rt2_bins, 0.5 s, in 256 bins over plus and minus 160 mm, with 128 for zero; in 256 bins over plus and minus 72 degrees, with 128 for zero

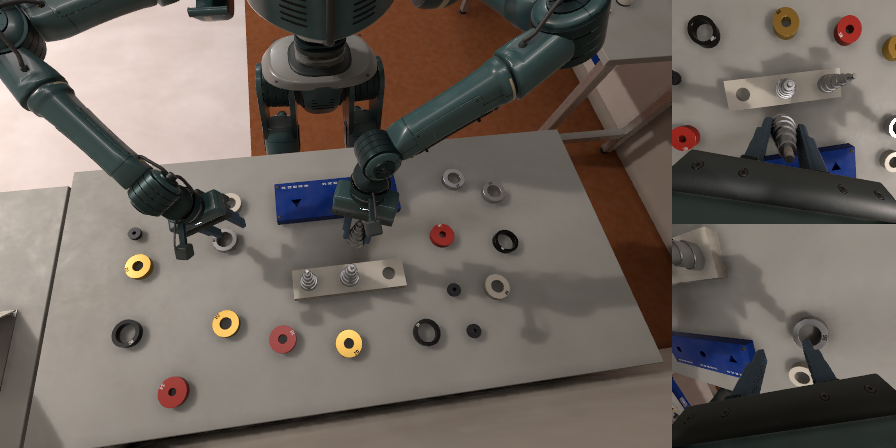R 409 -249 71, -6 35 -94, 16 -92 -35, 50. L 480 19 132, 24 -10 -97, -34 -94 1, 33. Base. Camera 729 -79 787, -39 8 -92, 13 99 3

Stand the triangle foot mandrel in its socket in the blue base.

0 128 128 128 128 128 128 138 103 45 140 128 128 128 207 128 128 128
